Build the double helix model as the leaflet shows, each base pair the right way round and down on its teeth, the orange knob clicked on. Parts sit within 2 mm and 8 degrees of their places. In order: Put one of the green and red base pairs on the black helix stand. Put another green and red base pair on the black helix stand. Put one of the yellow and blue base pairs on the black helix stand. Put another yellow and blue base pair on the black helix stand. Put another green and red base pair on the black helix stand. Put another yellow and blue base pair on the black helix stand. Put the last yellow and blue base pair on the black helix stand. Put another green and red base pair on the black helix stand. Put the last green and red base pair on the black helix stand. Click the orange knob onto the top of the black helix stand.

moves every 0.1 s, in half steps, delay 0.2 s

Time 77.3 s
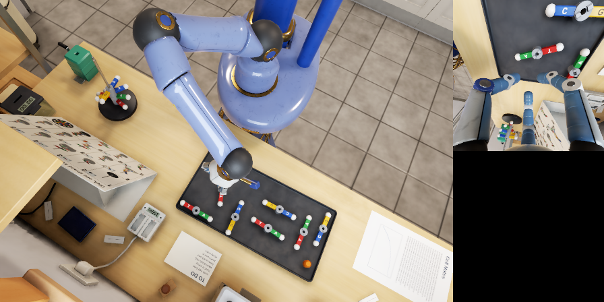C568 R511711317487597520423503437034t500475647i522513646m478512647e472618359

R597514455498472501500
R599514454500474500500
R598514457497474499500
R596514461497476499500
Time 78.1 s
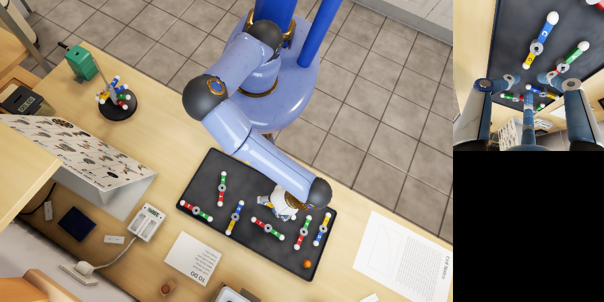C568 R550718299480597514449502414034t500475647i522513646m478512647e498630331

R516508492e494584487
Re501522497
hold
R497498499
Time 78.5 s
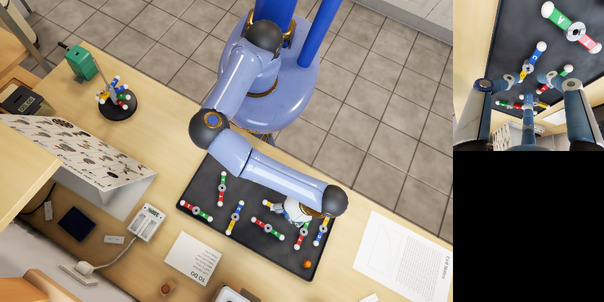C568 R557720296481597513451502413034t500475647i522513646m478512647e498648327

hold
hold
hold
R499492503
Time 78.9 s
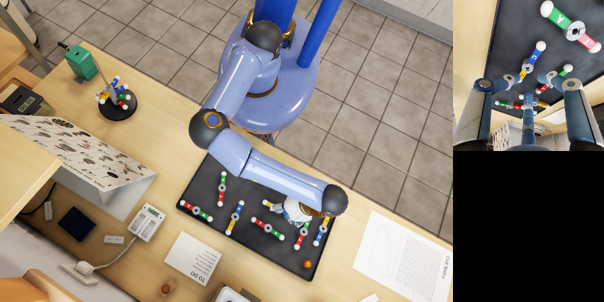C568 R556720296480597513451502413034t500475647i522513646m478512647e497648327

R499484506e499478503
R495470515e498454508
R493460526e489440517
R487456547e486426526
R483458561e483416535
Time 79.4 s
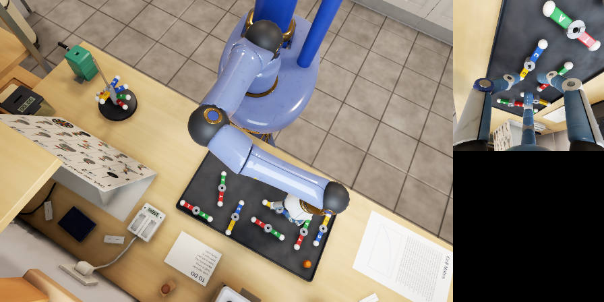C568 R556715298480597512451501413034t500475647i522513646m478512647e496640329

R481460570e475434538
R482462567
R483470554
R488478539
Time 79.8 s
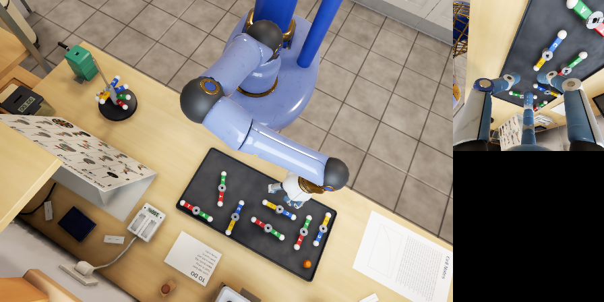C568 R553706311480597512452501412034t500475647i522513646m478512647e491625337

R491486527
R497492517
hold
R501498502
